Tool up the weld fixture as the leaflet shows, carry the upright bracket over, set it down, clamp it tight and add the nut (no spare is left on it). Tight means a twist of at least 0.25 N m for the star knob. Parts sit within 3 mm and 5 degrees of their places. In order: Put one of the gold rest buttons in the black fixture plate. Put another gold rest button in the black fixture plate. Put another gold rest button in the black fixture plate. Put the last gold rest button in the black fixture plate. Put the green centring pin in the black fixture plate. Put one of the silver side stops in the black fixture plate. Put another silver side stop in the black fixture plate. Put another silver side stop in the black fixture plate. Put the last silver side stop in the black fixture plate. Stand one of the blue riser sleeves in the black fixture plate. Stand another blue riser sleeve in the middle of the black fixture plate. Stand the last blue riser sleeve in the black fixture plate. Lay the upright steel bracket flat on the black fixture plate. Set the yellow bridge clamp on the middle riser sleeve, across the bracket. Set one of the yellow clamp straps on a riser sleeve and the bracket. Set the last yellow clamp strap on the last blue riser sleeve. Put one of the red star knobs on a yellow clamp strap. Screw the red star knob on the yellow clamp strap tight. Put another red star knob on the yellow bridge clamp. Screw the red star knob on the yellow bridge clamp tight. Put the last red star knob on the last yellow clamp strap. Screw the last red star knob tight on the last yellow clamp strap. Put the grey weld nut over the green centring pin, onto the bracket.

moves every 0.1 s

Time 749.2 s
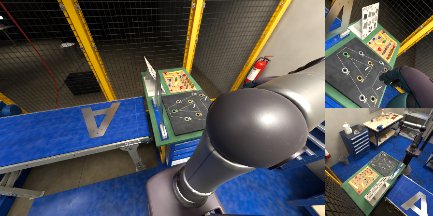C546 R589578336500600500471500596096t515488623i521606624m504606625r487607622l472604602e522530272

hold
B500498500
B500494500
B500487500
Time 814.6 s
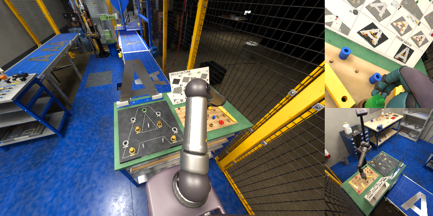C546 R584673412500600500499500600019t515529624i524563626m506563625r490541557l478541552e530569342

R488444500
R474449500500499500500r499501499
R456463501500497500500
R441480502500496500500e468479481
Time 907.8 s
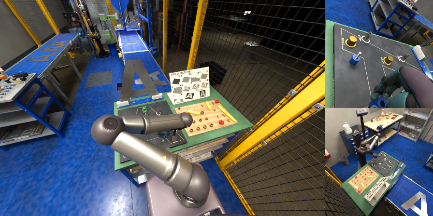C546 R495662342500600499407500536009t516535623i523555624m502564626r490543556l478542551e451577300

Rt498518492i499498499
R502500500
hold
Rt496521491i500498499m504478488
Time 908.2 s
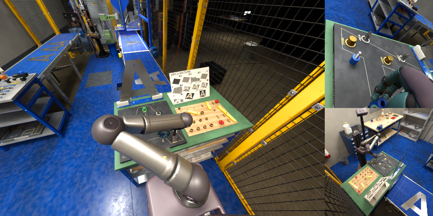C546 R495662342500600499407500536009t516536623i522555623m501563626r490543556l478542551e451577300

R502499500t496522491i500497499m504477488
Rt496523490i500496499m503476487
Ri499497499m501477488
Rt498522492i500502501m498480491
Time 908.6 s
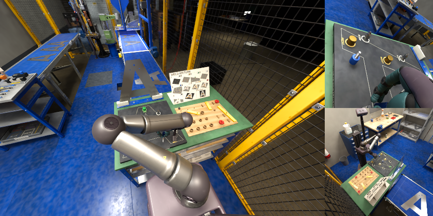C546 R495662342500600499407500536000t511544620i522552622m509553621r490543556l478542551e451577300

R501501499t506514496i499498500m495490497r500500499
R501505498t505491505i501507503m499505504r500497510l501497508
R501509496t504490504
R501511496m500504502
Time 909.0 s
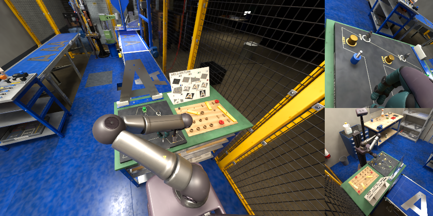C546 R495663342500600499407500536004t515538623i523557625m507557625r490540564l479539557e451577301

R501511497r500500502
R501508498r500500501l500500501
hold
R501501500
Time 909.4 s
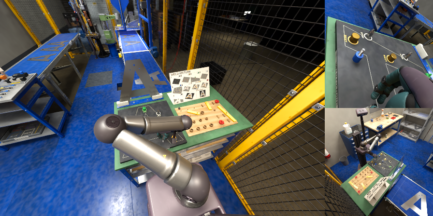C546 R495666341500600499407500536009t515535624i523559625m507559625r490540566l479539559e451579302

hold
hold
R502489501t500495500i500505500m500505500
R504479505502501499500t500485500i500515500m500515500
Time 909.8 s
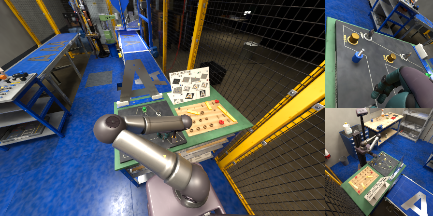C546 R495665341500600500407500536015t515532624i523562625m507562625r490540566l479539560e451578302

R509475518506503498500
R516478533510504495500e502498501
R521482548514506494500e502504510
R525486556517507493500e502509516
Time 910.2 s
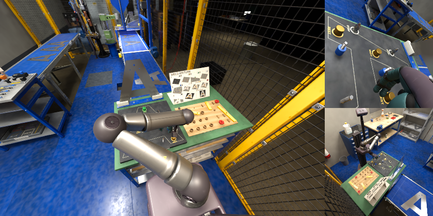C546 R500658353505599511409501540039t515520624i523574625m507574625r490540566l479539560e452576301

R524501554517507493500e502515522
R521517546515506493500e501521525
R514529530510504495500e501523524
R509532516e500522520
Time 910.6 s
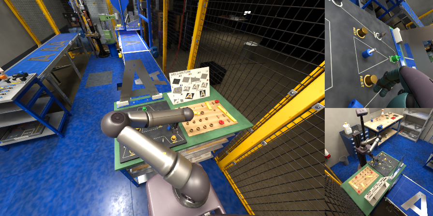C546 R506663368513596524411500546039t515520624i523574625m507574625r490540566l479539560e452582309

R505524505503501499500
R503514501
hold
hold
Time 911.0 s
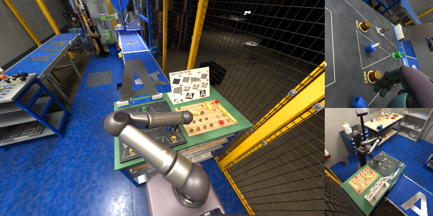C546 R507668369514596526412500547039t515520624i523574625m507574625r490540566l479539560e452586312

hold
hold
R501507500
R500515500
R500522500
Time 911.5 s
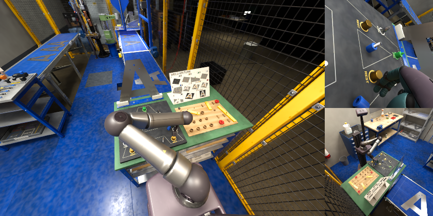C546 R507669369514596526412500547039t515520624i523574625m507574625r490540566l479539560e452587313

R501523499
R501522499
R501519499
R501514499e499512506
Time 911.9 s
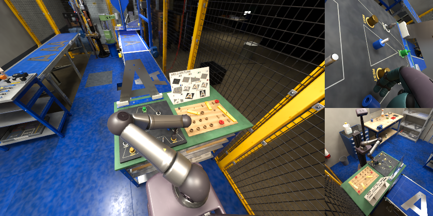C546 R507677369514596526412500547039t515520624i523574625m507574625r490540566l479539560e453590316

hold
hold
Rt500506500i500494500m500494500
Rt500512500i500488500m500488500
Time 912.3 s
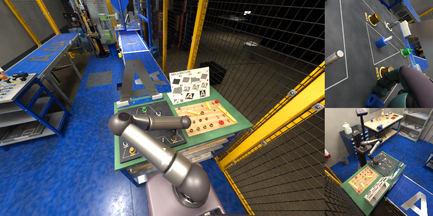C546 R507679369514596526412500547039t515520624i523574625m507573625r490540566l479539560e452593317

Rt500512500i500488500m500488500
Rt500509500i500494500m500494500
Rt500499500
Rt501511497i499494498m499494497r500500498l500500499
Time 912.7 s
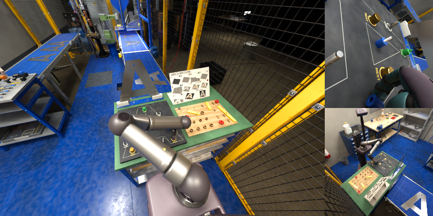C546 R507679369514596526412500547021t515528625i524564626m507564626r490540566l479539560e452593317

Rt502523492i498488496m499488495r500500497l501500497
Rt504531487i498485494m499485493r500500497
Rr500500497l501501497
Ri498484494m499485493r500500497
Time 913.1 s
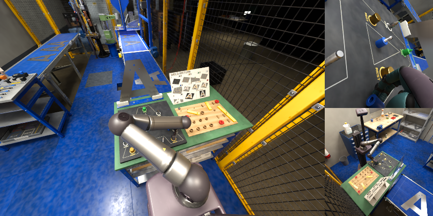C546 R507679369514596526412500547017t515530624i523562625m506562625r490540563l479539556e452593317

Rr500500497l500500498
Rr500500497l500500498
hold
Rt503530488r500501497l500501498
hold
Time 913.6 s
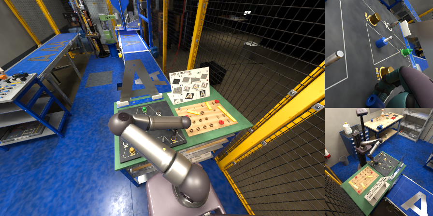C546 R507679369514596526412500547017t515530624i524562625m506562625r490541558l479540553e452593317

R501497502
R501493507r499501499l500501499
R500491516
R500493527
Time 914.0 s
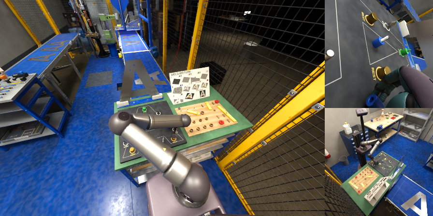C546 R507678372514596526411500547017t515530624i524562625m506562625r490541557l478541552e453592317

R499497534r500501499l500501499
R499499536e507506512
R499502529
R500506518
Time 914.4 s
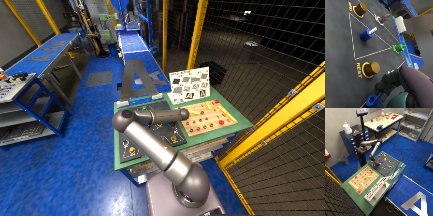C546 R506677381514596526411500547017t515530624i524562625m506562625r490542556l478542551e455592320

R501507509
R501505503
hold
hold
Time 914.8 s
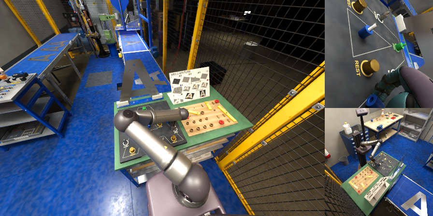C546 R506679384514596526412500547017t515530624i524562625m506562625r490542556l478542551e455594322

Rt501523492i498488496m500489496r500501500
Rt500508498i499496499m500496499r500501500
Rt500499500i500501500m500501500r500499500
Rt500497500i500503500m500503500r500499500
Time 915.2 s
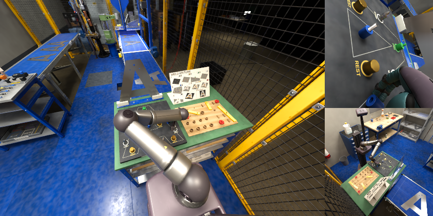C546 R506679384514596526412500547021t515528624i523564625m506563625r490542556l478542551e455594321

Rt500496500i500505500m500505500
Rt500488500i500513500m500514500r500499504l501498502
Rt500490500i500511500m500511500l500499503
Rt500494500i501509500r500499507l501498505
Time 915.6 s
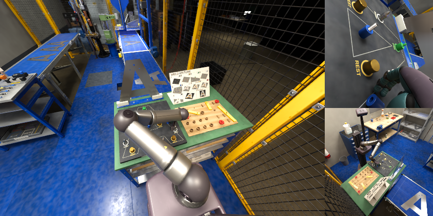C546 R506679384514596526412500547041t515519624i523574625m506575625r490541559l478541553e455594322

Rl500499503
Ri501500500r500500504l501498503
Ri500499500r500500502l501499503
R502499500496500502500r500500502
R502498501491500505500l500500502
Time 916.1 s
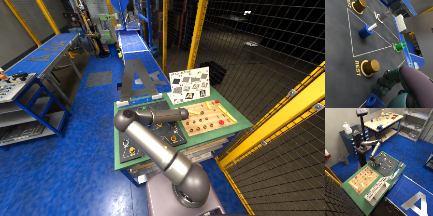C546 R506679384513596525412500547044t515517624i524577625m506576625r490540565l479539558e456594322

R503497503486501508500i500499500
R504496504482502510500
R504496504480502511500
R504496503479502512500e527500527
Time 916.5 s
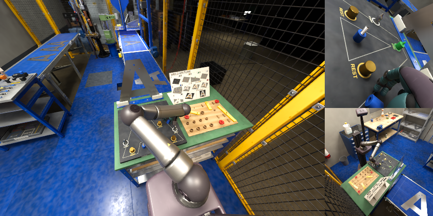C546 R506678384504600508412500548044t515517624i524576625m506576625r490540566l479539559e462592328

R504496503479502512500
R504497503479502512500
R504498504479501512500
R504499504479501512500
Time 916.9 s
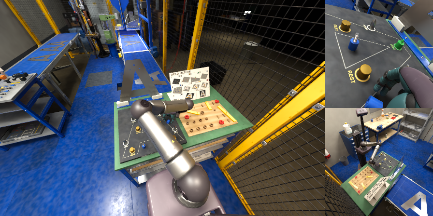C546 R506678385490598484413500550044t515517624i524576625m506576625r490540566l479539559e471593337

R504499503479501512500
R503500503479501512500e536506524
R503501503479500512500e540503523
R504502503480500512500e543502522
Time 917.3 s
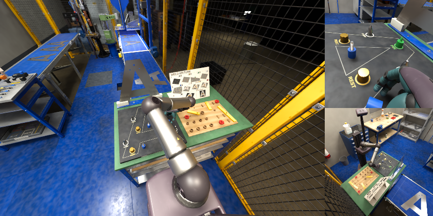C546 R506677385479591464414500550044t515517624i524576625m506576625r490540566l479539559e483595345

R504501502480500512500e544502520
R503501502481500511500e543503518
R502501502484500510500e538504514
R502501501487500508500
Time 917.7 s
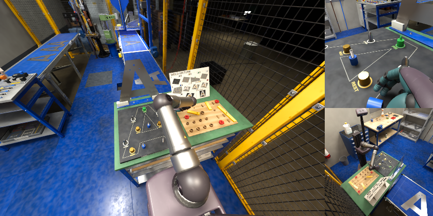C546 R507678385467575443413500550044t515517624i524576625m506576625r490540566l479539559e496595351

hold
hold
hold
hold
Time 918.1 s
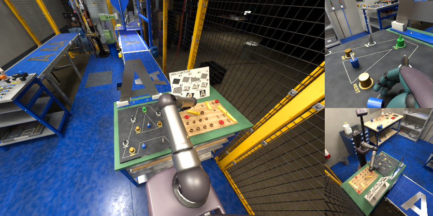C546 R507677385464570438413500550044t515517624i524576625m506576625r490540566l479539559e500596352

hold
hold
R499499500
hold
hold
R500500499
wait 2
R500503498e505498501
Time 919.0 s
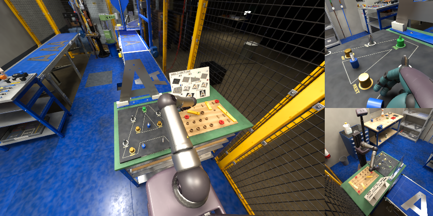C546 R507678385464570438413500550044t515517624i524576625m506576625r490540566l479539559e500596352

R500505498t500506500i500494500m501494500e508498502
R500505498t500512500i500488500m501488500e507498502
Rt500512500i500488500m500488500
Rt500511500i500489500m499488500
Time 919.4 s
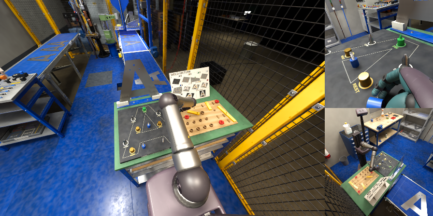C546 R506679385464570438413499550021t515529624i524564626m507566626r490540566l479539559e502596352

Rt500503500i500494500m499494500
Rt500498500i500499500m499497500
Rt501511497i498495498m499494497r500500499
Rt503523492i498490496m499489495r500500497l500501498
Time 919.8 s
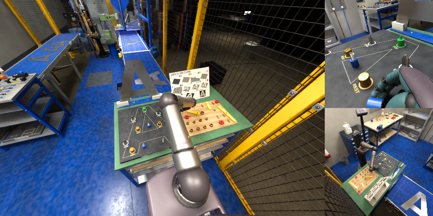C546 R506679385464570438413499550017t515530624i524561625m507564625r490540565l479539559e502596353

Rt504531487i497485494m499485493l501500497
Rt503529488r500500497l501501497
Ri497484494m499484493r500500497l501501498
Rr500500497l500500498
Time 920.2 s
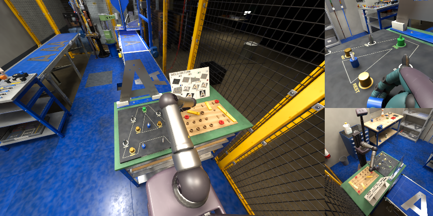C546 R506679385464570438413499550015t516532624i523561625m507563625r490540561l479540555e502596353

Rr500500497l500500498
hold
Rr500501497l500501498
R501496499
R501486499e506485497
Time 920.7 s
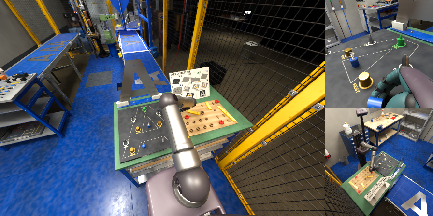C546 R507679385464570438413500550015t515532624i523560625m507563625r490541558l479541553e502596352

R501470499t502528488r499501498l500501498e513467492
R501455499t500521492i499492497m499488495e522452487
R502444495502500500500t500507498i500499500m499494498e519444480
R503437488505500499500t501504499r500502499e509440472
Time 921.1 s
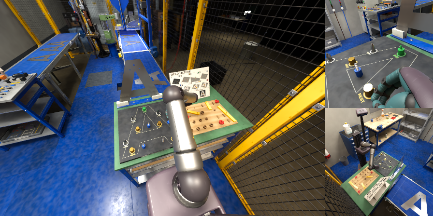C546 R507667385464570438414500550000t516545620i522554623m506553621r490542556l478541551e507582349

R504444476510500497500t500489504i501506502m501507504r500498510l501498508
R506460463516501496500t499490504i501505502m501506504
R508478453520502495500
R508490456519501495500r500500502
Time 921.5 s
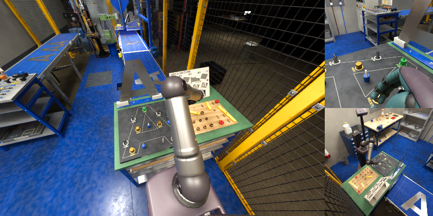C546 R509652374467582453414494551009t515535624i523559625m506559625r490540566l479539559e505563336

R505496470l500500501
R502499486506500498500
hold
R501500499
